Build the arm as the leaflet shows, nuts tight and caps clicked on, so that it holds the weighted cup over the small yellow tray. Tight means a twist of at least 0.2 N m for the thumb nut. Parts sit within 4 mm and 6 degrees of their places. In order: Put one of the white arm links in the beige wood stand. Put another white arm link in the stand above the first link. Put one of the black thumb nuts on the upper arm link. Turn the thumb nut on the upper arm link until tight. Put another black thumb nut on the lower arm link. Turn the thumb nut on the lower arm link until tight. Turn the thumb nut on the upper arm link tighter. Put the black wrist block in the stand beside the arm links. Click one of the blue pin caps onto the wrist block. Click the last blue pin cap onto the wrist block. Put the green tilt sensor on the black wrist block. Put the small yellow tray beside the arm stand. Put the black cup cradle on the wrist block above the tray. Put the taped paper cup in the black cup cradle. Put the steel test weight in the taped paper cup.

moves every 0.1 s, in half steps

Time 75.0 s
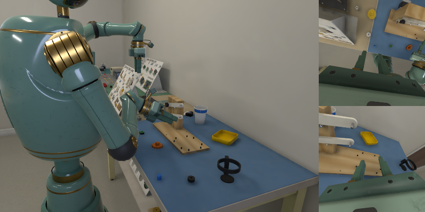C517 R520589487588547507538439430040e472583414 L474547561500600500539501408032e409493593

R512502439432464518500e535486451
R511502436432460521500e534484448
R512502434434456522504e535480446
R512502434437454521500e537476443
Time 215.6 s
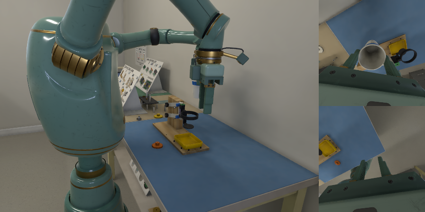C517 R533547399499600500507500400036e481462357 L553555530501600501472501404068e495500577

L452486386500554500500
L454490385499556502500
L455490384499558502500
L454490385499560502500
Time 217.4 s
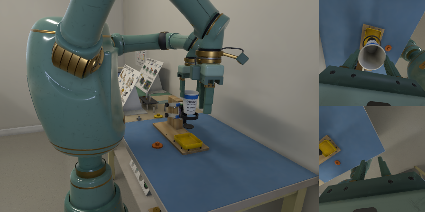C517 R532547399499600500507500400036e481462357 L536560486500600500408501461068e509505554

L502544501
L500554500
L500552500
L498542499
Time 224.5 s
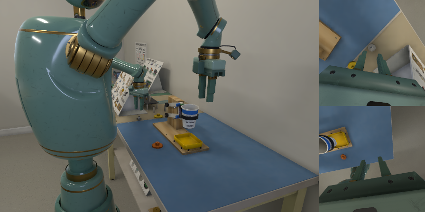C517 R539547427499600500536500407036e503462372 L474604567501600500420501560032e411530597

L500564500
L501550498
L500534500
L500518500
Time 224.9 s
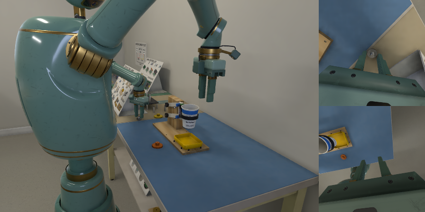C517 R539547427499600500536500407036e503462372 L474616567501600500420501560032e412535595

hold
hold
L498498499500500500476
hold
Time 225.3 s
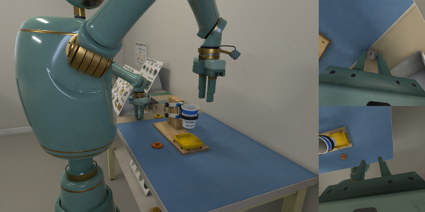C517 R539547427499600500536500407036e503462372 L474617567501600500420501560020e412536595

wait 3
L500500500500500500495
hold
hold
L500480500
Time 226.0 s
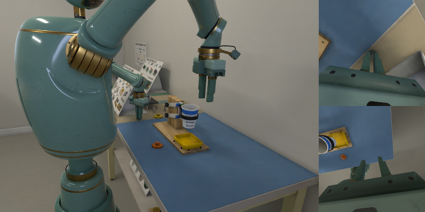C517 R539547427499600500536500407036e503462372 L474616567500600500420501560011e413536595

L500458500
L500444500
L500442500
L500454500
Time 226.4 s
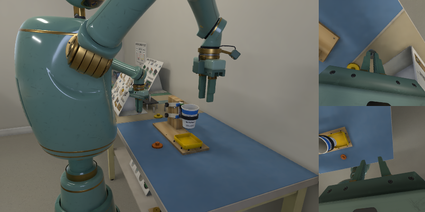C517 R539547427499600500536500407036e503462372 L474604567501600500420501560011e411531597

L500472500
L498486499
L500492500
hold
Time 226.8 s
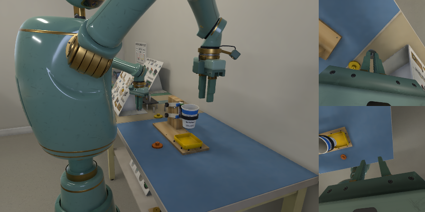C517 R539547427499600500536500407036e503462372 L474602567501600500420501560011e410529597

hold
hold
L506476489500486500500
L517450477500470500500
L537440452500456500500
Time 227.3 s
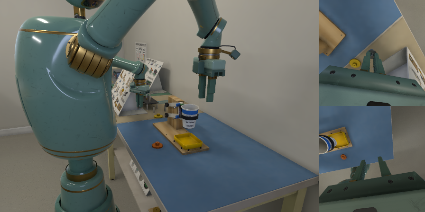C517 R539546427499600500536500407036e503462372 L476596565501600500414501551011e412528597

L555442425500444500500
L568448407502440501500
L569454399502442501500
L564456396500444500500
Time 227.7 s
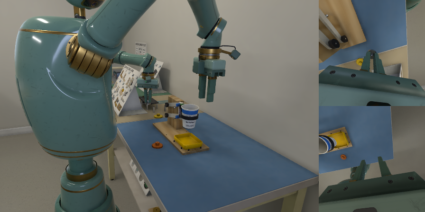C517 R539547427499600499536500407036e503462372 L490585546500600501401500510011e435528593

L558454395498446499500
L552454394498448499500
L550456393498450499500
L555458396498450499500
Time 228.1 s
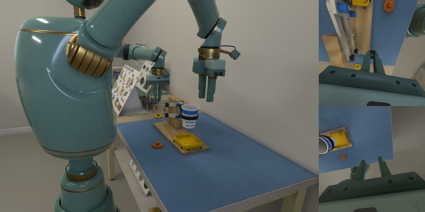C517 R539547427499600499536500407036e503462372 L502575523500600501404501471011e459521581

L561460399500448500500
L568458402500448500500
L575458406498448499500
L583458412499446497500
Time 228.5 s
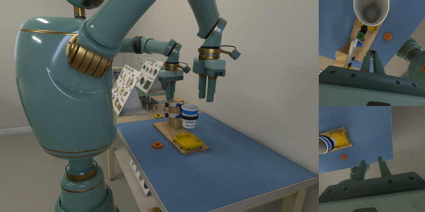C517 R539547427499600499536500407036e503462372 L517566502499600502423500436011e477510561

L587462422499442497500
L578486435497442496500
L564512448497448496500
L539528473499466497500
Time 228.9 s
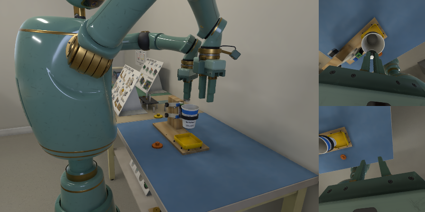C517 R539547427499600500536500407036e503462372 L534563487499600501455501410011e485505540

L514532494499484497500
L503522504499494497500
hold
hold
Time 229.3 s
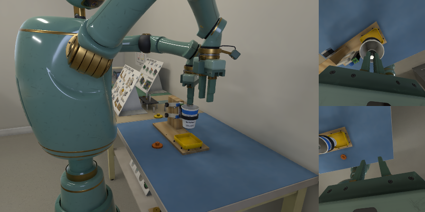C517 R539547427499600500536500407036e503462372 L536568486500600501462501407011e486508538

L500500500
hold
hold
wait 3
L499498502
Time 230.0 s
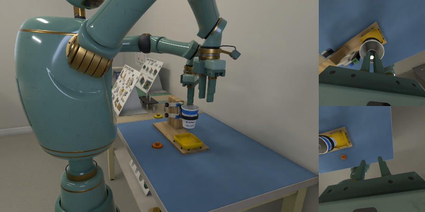C517 R539547427499600500536500407036e503462372 L536568486500600501462501407011e486508538

hold
hold
hold
L499520502
L499544502499500502500
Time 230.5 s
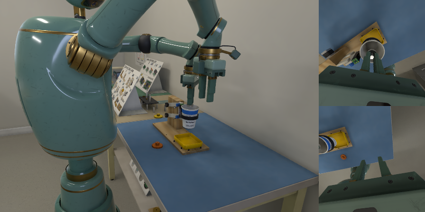C517 R539547427499600500536500407036e503462372 L536570486500600501462501407011e486509539

L499556502
L499558502
L498554499
L498548499
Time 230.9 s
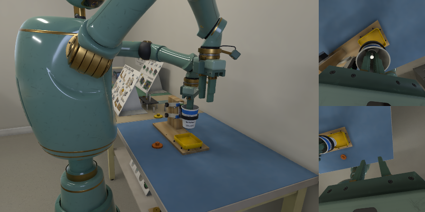C517 R539547427499600500536500407036e503462372 L536582487499600501462500407011e486517538

L498538499
L498528499
L500516500
hold
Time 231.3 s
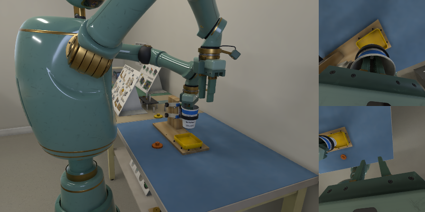C517 R539547427499600500536500407036e503462372 L536589486499600501462500407011e486521537

hold
hold
L501506498
L499512497
L499510497
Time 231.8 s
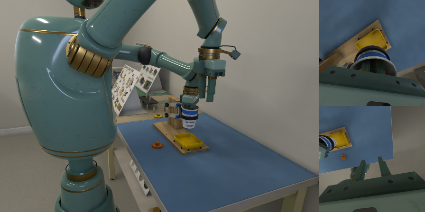C517 R539547427499600500536500407036e503462372 L536591486499600501462500407011e486522536

L498506499
hold
hold
hold
L500502500498500499514
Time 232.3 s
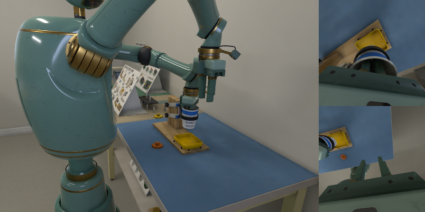C517 R539547427499600500536500407036e503462372 L536591486499600501462501407011e486523536

L500502500498500499505
L498502499
hold
hold
hold
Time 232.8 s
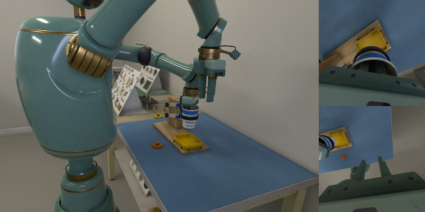C517 R539547427499600500536500407036e503462372 L536591486500600500462500407016e486523537

L499488502
L499470502
L499450502
L500436500
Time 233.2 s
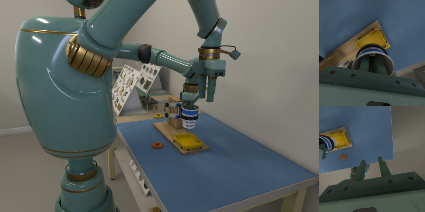C517 R539547427499600500536500407036e503462372 L536585486500600500462500407016e486519538

L498426499
L497418501
L497408501
L498400499
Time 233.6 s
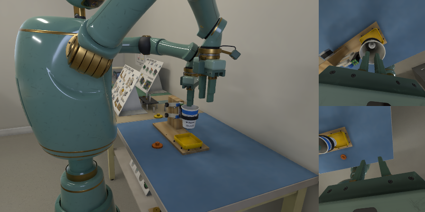C517 R539547427499600500536500407036e503462372 L536568486500600500462500407016e486508539

L499400497
L501408498
L502426501
L500450500
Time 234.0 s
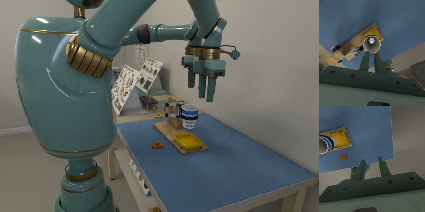C517 R539547427499600500536500407036e503462372 L536548486500600500462500407016e485496538

L500472500
L498488499
L497496501
L499498502
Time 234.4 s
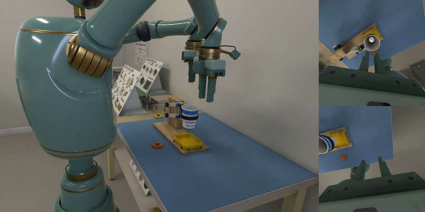C517 R539547427499600500536500407036e503462372 L536544486500600500462500407016e484494537

hold
hold
hold
hold
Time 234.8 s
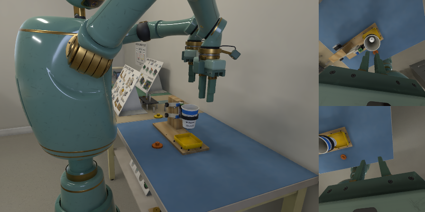C517 R539547427499600500536500407036e503462372 L536544486500600500462500407016e484494537

hold
hold
hold
hold
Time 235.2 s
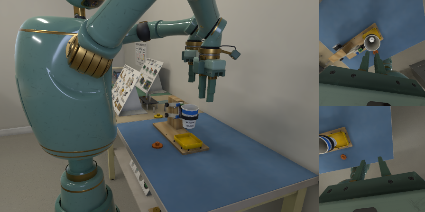C517 R539547427499600500536500407036e503462372 L536544486500600500462500407016e484494537

done
